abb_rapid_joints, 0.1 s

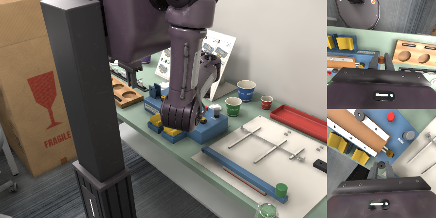R joints -12 1 -26 104 -57 -95 -135, 292 -23 115, 0 0 -100, 62 -78 0, 21. L joints 49 79 -96 125 -53 -31 123, 249 295 141, 0 0 -100, 5 100 0, 17. Torso joints 946. Base. Camera -478 -741 779, 56 65 -52, 73 -68 -6
T_ROB_R: MoveAbsJ [-12.1,1.4,-26.2,104.0,-57.5,-94.8,-135.1], vmax, fine, tool0;
T_ROB_R: g_MoveTo 20.7;
T_ROB_L: MoveAbsJ [49.1,79.2,-95.8,125.2,-53.2,-30.7,122.8], vmax, fine, tool0;
T_ROB_L: g_MoveTo 16.7;
Set_torso [946.3];
Set_base [0.0,0.0,0.0];

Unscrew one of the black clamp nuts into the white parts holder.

T_ROB_R: MoveAbsJ [-17.3,4.8,-21.9,109.5,-49.1,-92.7,-129.6], vmax, fine, tool0;
T_ROB_R: g_MoveTo 0.0;
T_ROB_L: MoveAbsJ [49.0,79.1,-95.8,125.0,-53.0,-30.7,122.7], vmax, fine, tool0;
T_ROB_L: g_MoveTo 0.0;
Set_torso [947.2];
